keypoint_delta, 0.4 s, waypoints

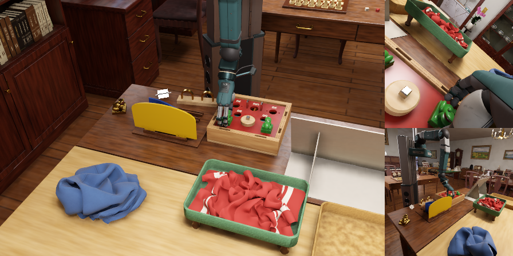R 86 890 1178, 4 100 -3, -37 -1 -93, 52, tips 15 13 124, 21 80 126, 4 80 125. Base. Camera 972, -3 62 78, 100 5 0

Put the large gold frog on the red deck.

R499439499501500505498500496t500500500i500501500m500501500 B500500500
